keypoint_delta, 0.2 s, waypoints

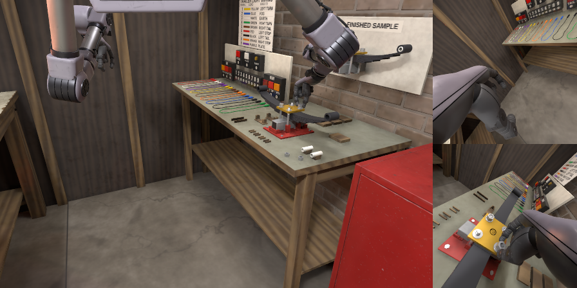R 363 363 1212, -1 100 -3, -42 2 91, 7, tips 13 31 125, 22 60 126, 5 45 62, -12 43 55, -28 40 51. L -450 210 1208, 0 100 0, 0 0 -100, 38, tips 15 -10 115, 24 -82 117, 5 -43 74, -11 -40 66, -27 -38 59. Base. Camera 1353, 0 41 91, 100 1 0

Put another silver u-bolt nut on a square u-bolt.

R500500496488501509510500505t501501500i500497499m500500500r500500500l500500500 L500500500500500505500500496t500500500i500500500m500500500r500500500l500500500 B500500500
